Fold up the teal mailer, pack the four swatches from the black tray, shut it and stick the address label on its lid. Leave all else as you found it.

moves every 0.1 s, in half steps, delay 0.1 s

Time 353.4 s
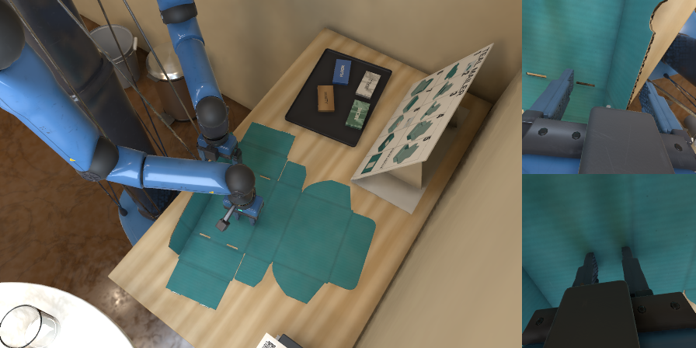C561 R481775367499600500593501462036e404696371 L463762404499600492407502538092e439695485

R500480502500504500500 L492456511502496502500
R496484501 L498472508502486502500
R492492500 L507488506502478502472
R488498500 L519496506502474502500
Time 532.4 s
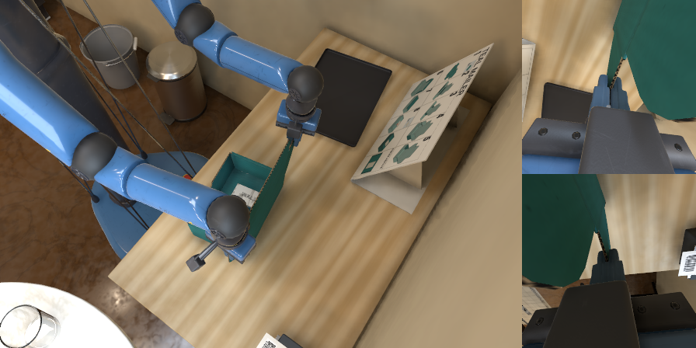C561 R476729328493600504576508436003e410680363 L513730401492600504403492523006e455676449

R487500514498534502500 L481498502502466498500
R489500516498534502500 L481498502502466498500
R489500516498534502500 L482498500502468498500
R489500516498532502500 L480498498502468498500
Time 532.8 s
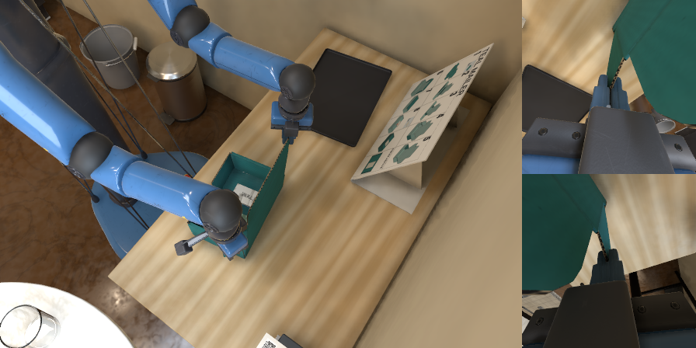C561 R473729331493600503557506418002e407682365 L509729402493600503400493498006e452679451

R489500514498532502500 L480498498502468498500
R491500516500534502500 L480498496502466498500
R491500516500534502500 L483498494502466498500
R492500517498532502500 L483498492502468500500
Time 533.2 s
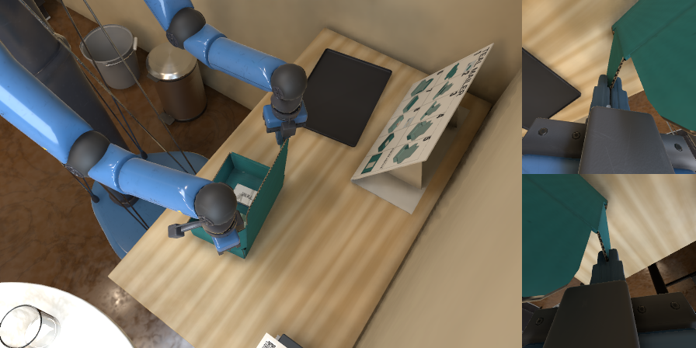C561 R471729334494600503535505406002e405684367 L505729402494600504404495472006e449681452

R492502519498532502500 L483498492502468500500
R494502519500532502500 L484498491502468498500
R494502519500532502500 L484498491500466498500
R496500520498532502500 L484498491500466498500
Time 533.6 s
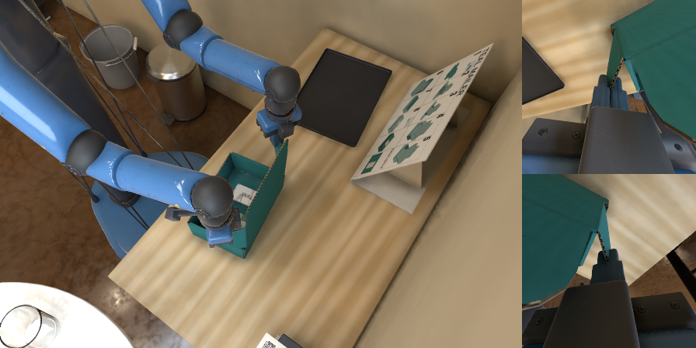C561 R470729338495600503510503401002e403686369 L502729400494600503414496449006e447682452

R498500520498532502500 L484498489500468498500
R500502518500532502500 L486498489502468498500
R502502519500532502500 L486498489502468498500
R502502519500532502500 L486498487500468498500
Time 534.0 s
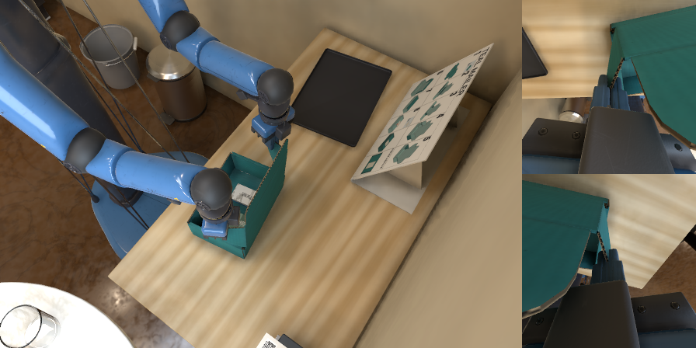C561 R470728341495600502484502401002e402686371 L499729398494600504429499429006e446683451

R502502519500532502500 L489498485500466498500
R503502517498532502500 L491498486500466498500
R503502517498532502500 L493498484500468498500
R505502517500532502500 L491498484500468500500
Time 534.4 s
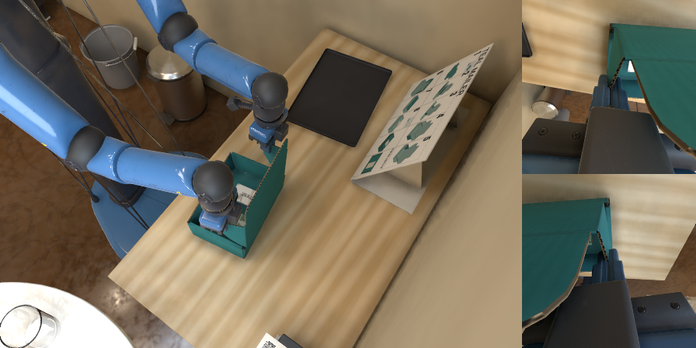C561 R471728345495600502460500408002e402687373 L497729395495600503450500414006e445683450

R505502517500530502500 L493498484500470500500
R504502511500518500500 L496498491500482498500
hold
hold
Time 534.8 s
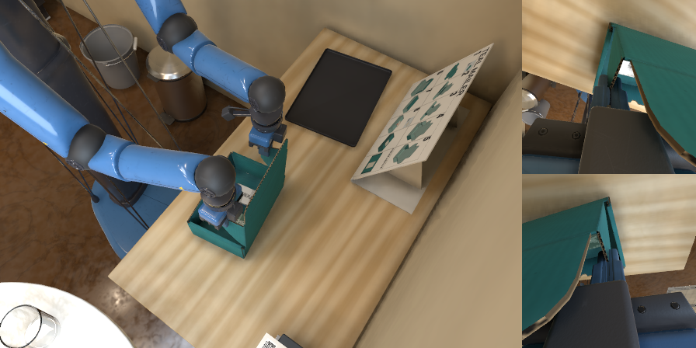C561 R472729347495600502447499415002e402687373 L496729393495600503463501407006e444682450

R500502502
R497504504498498498500 L496500499498500498500
R493504505497498495500 L493502503497500493500
R493504507497498493500 L491502504495500493500
R491504506497500493500 L491502504495500493500
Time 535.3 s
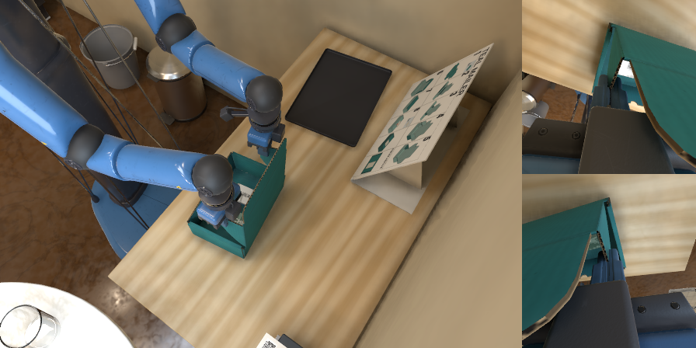C561 R471729347498600501447500415002e399688375 L495730394498600501463500407005e442684452

R491504506497500493500 L491502504495500493500
R493504507495498493500 L491502504495500493500
R493504505497498493500 L491502504497500493500
R491504504497500493500 L491502504498500491500
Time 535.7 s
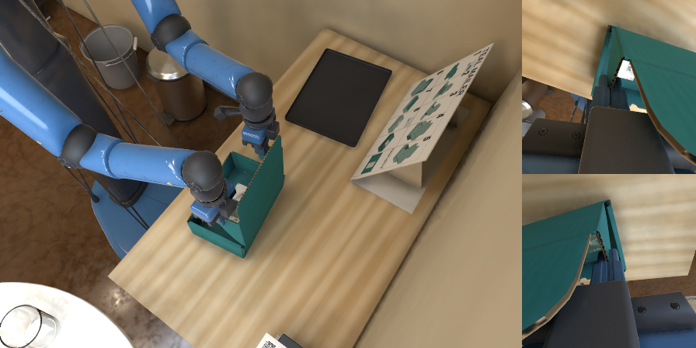C561 R469730348504600498447500415002e394691377 L493730395503600498463499407005e438687455

R491504504495500493500 L491502504496500491500
R491506504495500493500 L491504504495500493500
R493506505497500493500 L491504502495500493500
R493506505497500493500 L491504502497500493500
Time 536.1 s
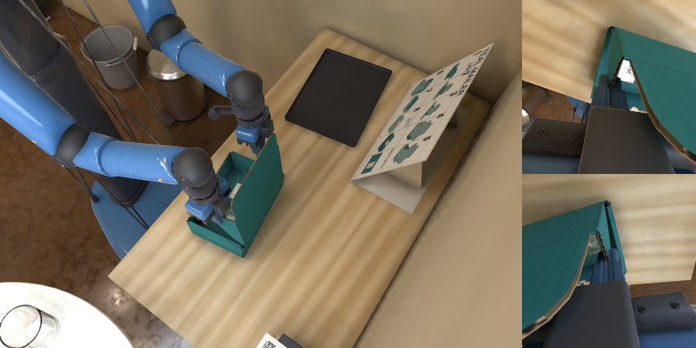C561 R468731349510599495448501415002e389692379 L491731396510599495463499407005e434689458

R493506505495500493500 L491504502498500491500
R493506505495500493500 L491508504497500493504
R493506503497500493500 L493508505495502493500
R495506503497500493500 L493508505495502493500
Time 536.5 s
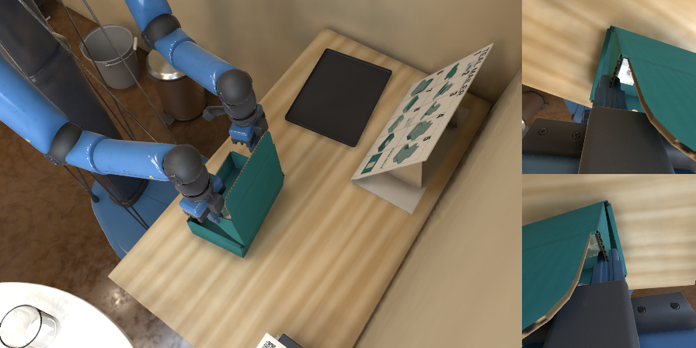C561 R466732350515598492447501415002e383694381 L490732396516598492463499407002e430691462

R495506503497500493500 L493508503497500493500
R493506505497500493500 L493508503497498493500
R493506505495500493500 L493508503495500493500
R493506505496500491500 L493508505495500493500
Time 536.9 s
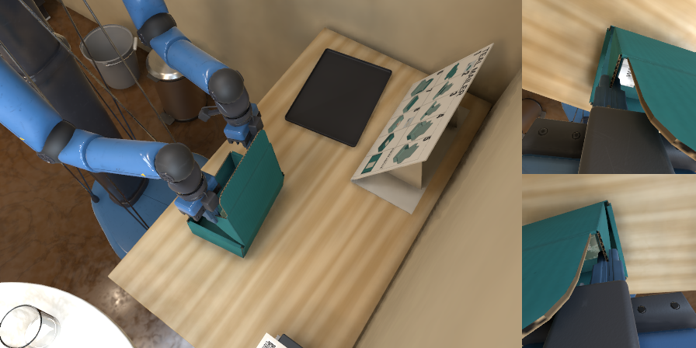C561 R465733350521597489448502415002e378695383 L488733397522597489463498407002e426693466

R493506505497500493500 L493508503497500493500
R495506505497500493500 L493508503497500493500
R495506503497500493500 L493508503495500493500
R493506503495500493500 L495510503495500493500
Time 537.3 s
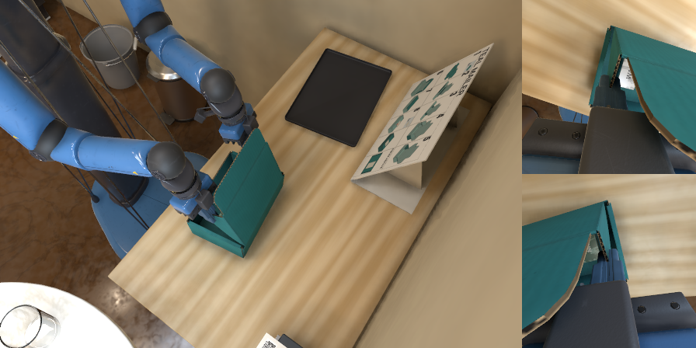C561 R463735351527595486448503415002e373696385 L487735398528595486463498407002e423694469

R493508503495500493500 L495510503495500493500
R495506503497500493500 L495510503497500493500
R495506503497500493500 L495510503497500493500
R495508503497500493500 L496510501497500493500
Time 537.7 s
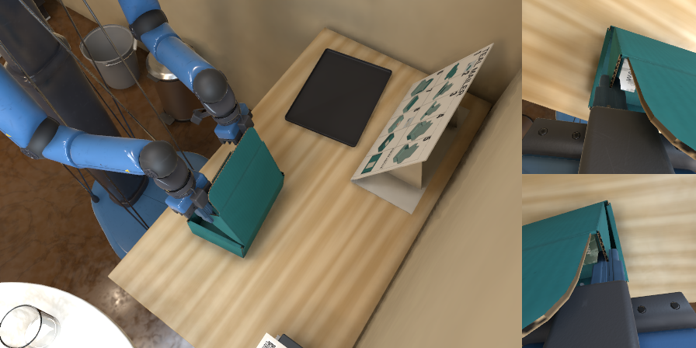C561 R462736352533593483448503415002e367696387 L486736398534593483462497407002e420695473

R495508503497500493500 L496510501495500493500
R493508503497500493500 L496510501495500493500
R493508503497500493500 L496510501497500493500
R493508503497500493500 L496510501497500493500
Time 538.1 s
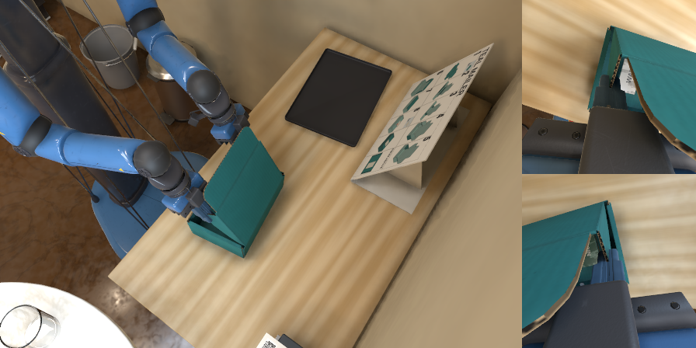C561 R461738352539590480448503415002e362696389 L485738399539590480462496408002e417696477

R495508503497500493500 L494510501497500493500
R495508503497500493500 L493510503497500493500
R495506503497500493500 L493510503497500495500
R496508501497500493500 L495510503497500493500
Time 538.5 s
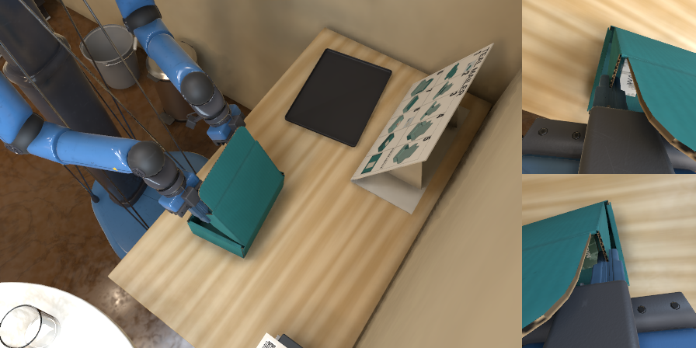C561 R460740353544587477448504415002e357696390 L484740399545587478462496408002e414696480

R496508501497500493500 L496510501497500493500
R496508501497500493500 L496510501497500493500
R496508501497500493500 L496510501497500493500
R496508501497500493500 L496510501495500493500
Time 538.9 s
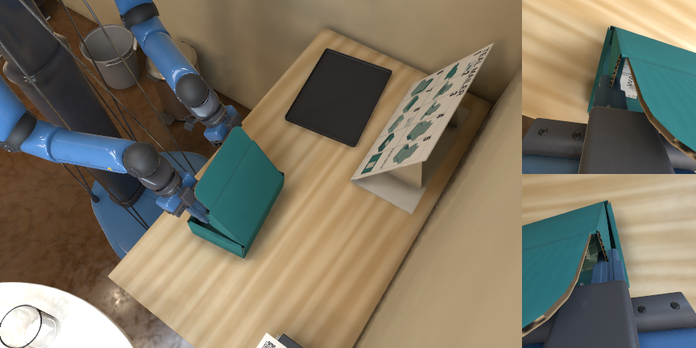C561 R459741353550583475449504414002e353695391 L483742400550583475462495408002e412696483

R496508501497500493500 L496510501495500493500
R496508501497500493500 L496510501497500493500
R496508501497500493500 L496510501497500493500
R496508501497500493500 L496510501497500493500
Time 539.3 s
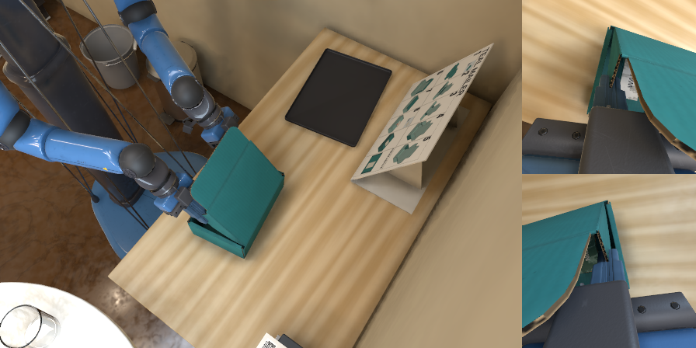C561 R458743353554579472449505414002e349695392 L482743400555579473462495408002e410696486

R496508501498500491500 L496510501497502493500
R495508503498500491500 L496510501495500493500
R497508504497500493500 L496508501495500495500
R497508504497500493500 L498508502497500493500
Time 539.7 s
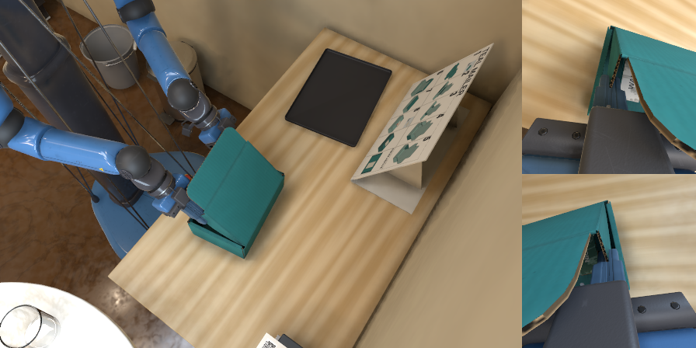C561 R458745354559575470450505414002e346694393 L481745400560574470461494408002e409696489

R497508504497500493500 L498508502497500493500
R498510502497500493500 L498508502495500493500
R498510502498500491500 L498508502495500493500
R498510502495500493500 L498508502495500493500
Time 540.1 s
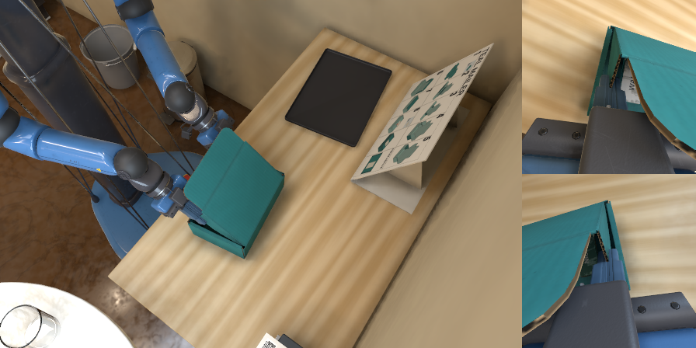C561 R457747354564570468450506414002e343694393 L481747401564570468461494408002e408696491

R498508502497500493500 L498506500497500495500
L498504500498500498500
hold
hold
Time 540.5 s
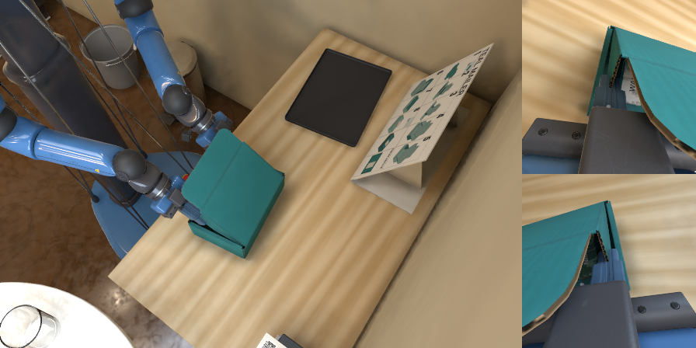C561 R457748354566567466450506414002e342693394 L480748401566567466460494408002e408696492

R500500502500500500524 L500500500500500500524
hold
hold
hold
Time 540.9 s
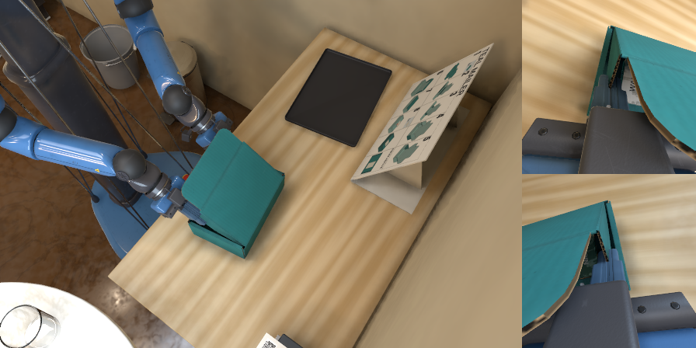C561 R457748354566567466450506414003e342693394 L480749401566567466460494408019e408696492

hold
R500500500
hold
hold
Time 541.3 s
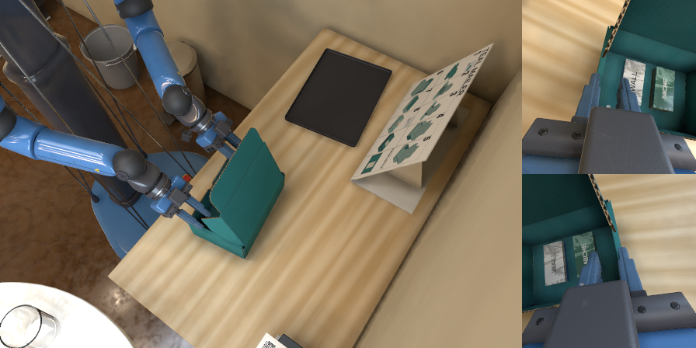C561 R457748354566567466450506414026e342693394 L480749401566567466460494408026e408696492

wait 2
R493494503 L498498502
R478480506 L495494503
R464470505 L491490504
R456474497 L489488506
